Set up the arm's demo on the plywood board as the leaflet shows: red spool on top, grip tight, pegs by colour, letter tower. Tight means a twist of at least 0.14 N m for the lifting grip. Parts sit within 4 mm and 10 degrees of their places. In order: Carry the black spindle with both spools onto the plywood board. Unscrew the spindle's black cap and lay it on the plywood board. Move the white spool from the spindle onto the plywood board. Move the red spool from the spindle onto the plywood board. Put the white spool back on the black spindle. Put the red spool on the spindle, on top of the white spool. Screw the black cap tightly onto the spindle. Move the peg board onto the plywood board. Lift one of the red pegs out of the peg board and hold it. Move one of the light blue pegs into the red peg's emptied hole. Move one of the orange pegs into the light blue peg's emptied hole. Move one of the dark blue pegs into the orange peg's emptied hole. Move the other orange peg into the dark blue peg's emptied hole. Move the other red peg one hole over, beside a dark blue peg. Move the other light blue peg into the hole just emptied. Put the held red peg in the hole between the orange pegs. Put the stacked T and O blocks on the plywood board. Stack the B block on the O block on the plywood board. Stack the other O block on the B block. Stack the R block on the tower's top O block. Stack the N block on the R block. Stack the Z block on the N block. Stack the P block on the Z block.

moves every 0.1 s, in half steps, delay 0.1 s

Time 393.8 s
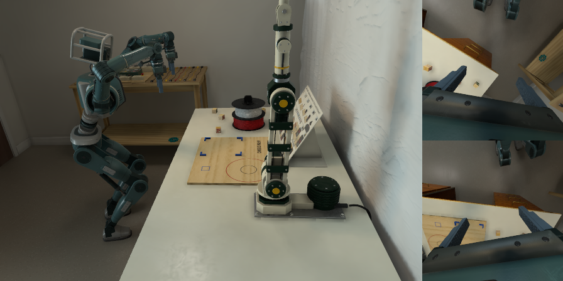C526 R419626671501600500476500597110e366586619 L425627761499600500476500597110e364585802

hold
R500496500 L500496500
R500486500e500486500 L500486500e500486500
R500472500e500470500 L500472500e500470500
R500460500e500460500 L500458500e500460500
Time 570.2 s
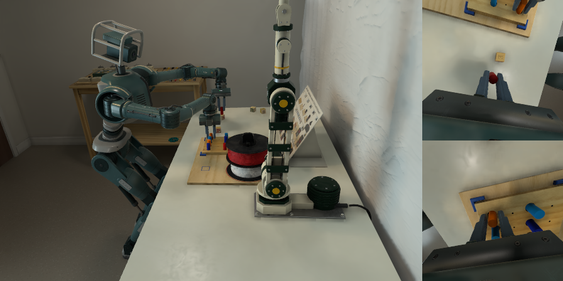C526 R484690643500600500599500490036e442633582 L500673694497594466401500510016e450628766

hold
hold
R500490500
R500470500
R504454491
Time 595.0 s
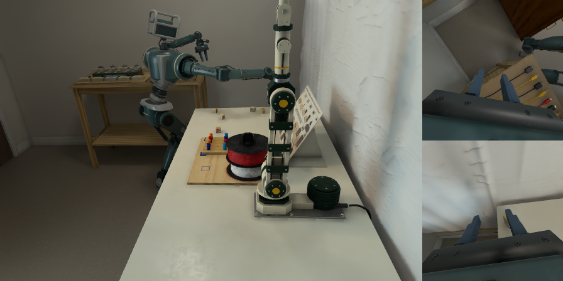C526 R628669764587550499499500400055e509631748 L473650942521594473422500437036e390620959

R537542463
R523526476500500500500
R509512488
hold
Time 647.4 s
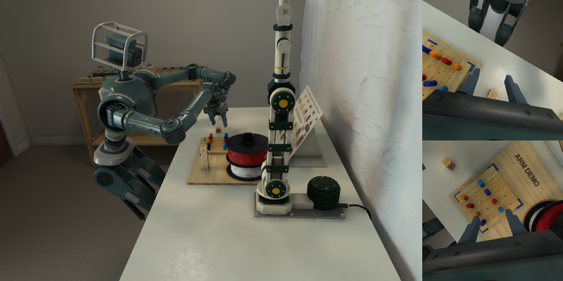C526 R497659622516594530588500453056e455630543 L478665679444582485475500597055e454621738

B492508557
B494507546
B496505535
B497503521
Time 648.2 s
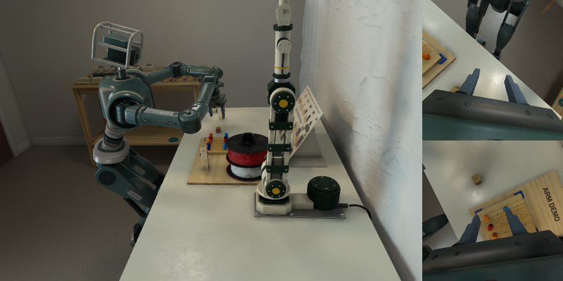C526 R495659646511594532595500468056e466630561 L467665699447582477459500591055e434621753

B499511500
B499515500
B499518500
B499520500
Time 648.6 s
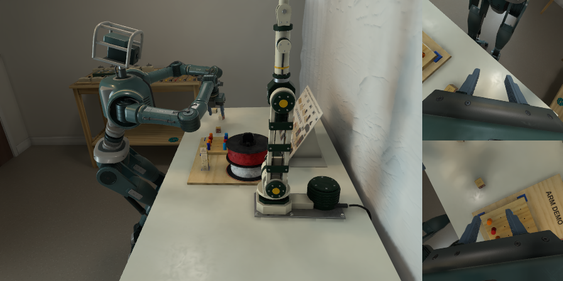C526 R494659652511594532595500468056e465630567 L466665705447582477459500591055e432621760

B498522500
B498525500
B498528500
B498530500
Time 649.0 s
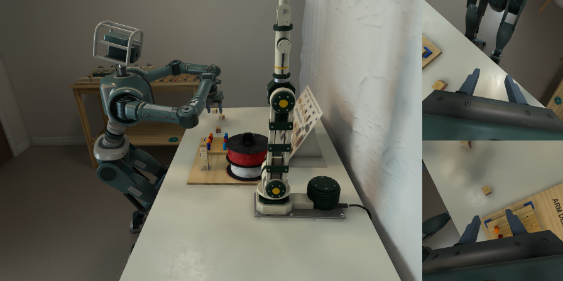C526 R491659663511594532595500468056e462630578 L464665716447582477459500591055e430621770

B498531500
B498532500
B498535500
B498536500
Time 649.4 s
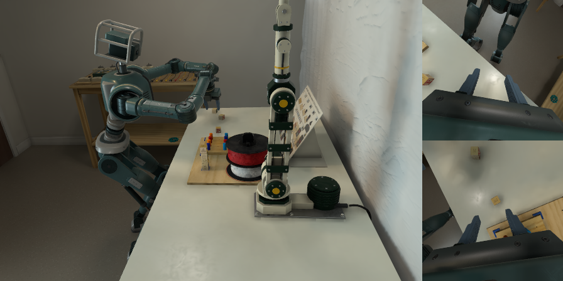C526 R488659679511594532595500468056e459630592 L460665732447582477459500591055e427621785

B498537500
B498537500
B498538500
B497538500
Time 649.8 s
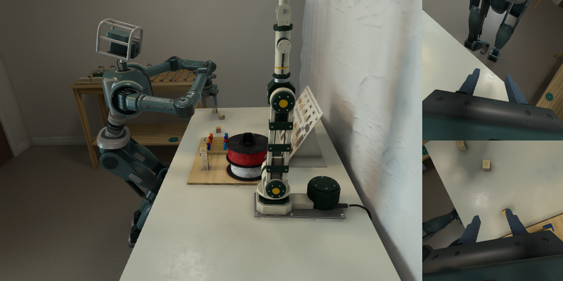C526 R484659696511594532595500468056e456630609 L457665749447582477459500591055e424621801

B497538500
B497539500
B498538500
B498537500
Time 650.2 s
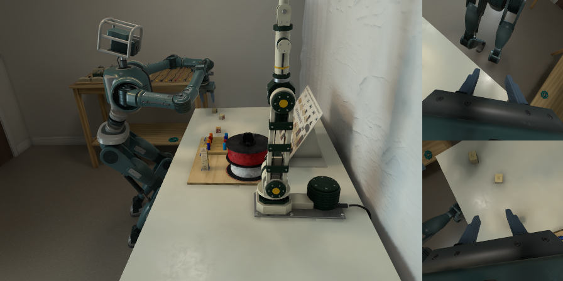C526 R481659712511594532595500468056e452630625 L453665765447582477459500591055e420621818

B498536500
B498535500
B498533500
B498531500
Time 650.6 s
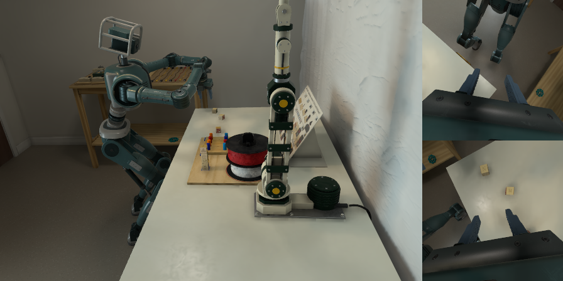C526 R478659727511594532595500468056e449630641 L450665780447582477459500591055e417621833

B498529500
B498528500
B498526500
B498523500
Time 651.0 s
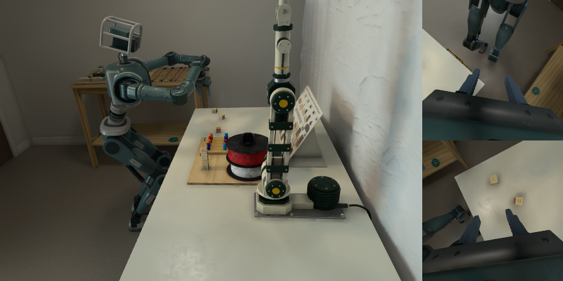C526 R475659738511594532595500468056e446630653 L448665791447582477459500591055e414621845

B499520500
B499517500
B499515500
B499512500
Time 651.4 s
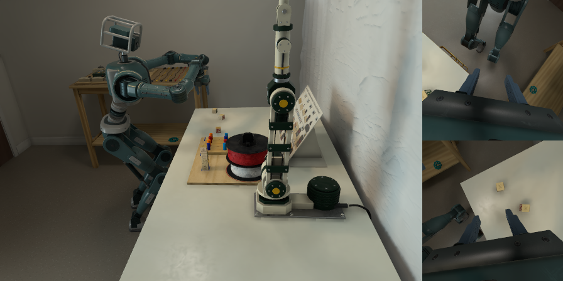C526 R474659746511594532595500468056e445630661 L446665799447582477459500591055e412621853

B500509500
B500506500
hold
hold
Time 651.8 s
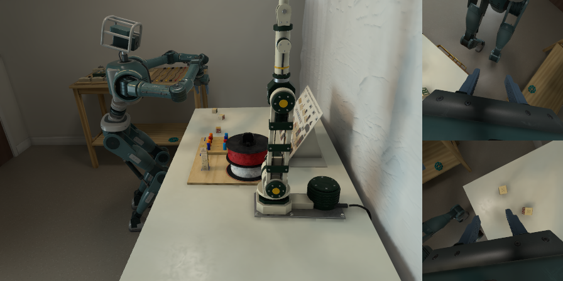C526 R473659748511594532595500468056e444630663 L445665801447582477459500591055e412621856

hold
hold
hold
R510516510
R525536521
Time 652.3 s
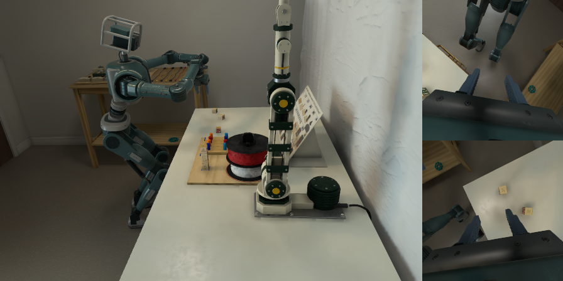C526 R473660748511594532595500468056e444631664 L445665801447582477459500591055e412621856

R538558532
R548572540
R551576544
R549572542
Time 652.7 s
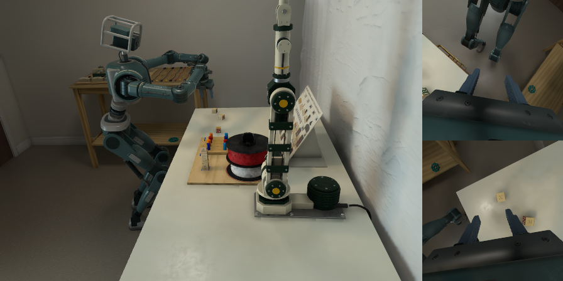C526 R484675757510594532595500468056e446637674 L445665801447582477459500591055e412621856

R538556532502498500500
R525536519
R512516509
hold
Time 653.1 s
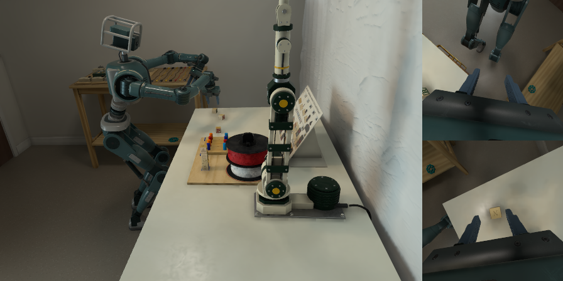C526 R490684762510594533595501469056e447640680 L445665801447582477459500591055e412621856

R500500500
hold
R500504500
R502518500500502500500
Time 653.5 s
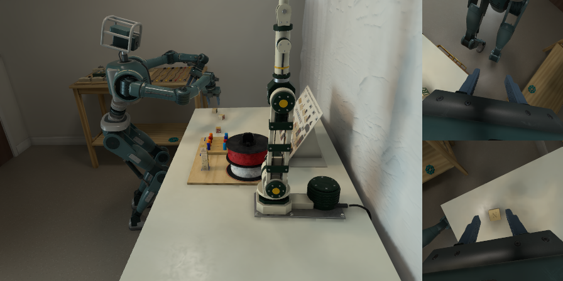C526 R490684762510594533595500469056e447640680 L445665801447582477459500591055e412621856

R502532500500504498500
R502544498
R502546498500502500500
R502540500
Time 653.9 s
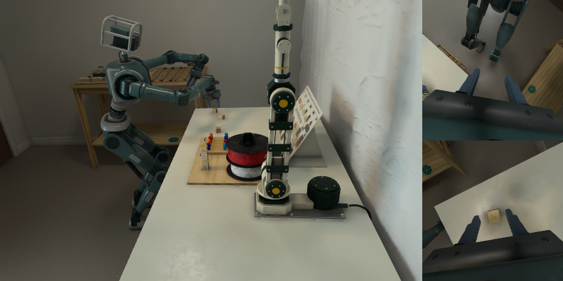C526 R490692762512594532594500467056e446644680 L445665801447582477459500591055e412621856

R500530502
R498516500
hold
hold
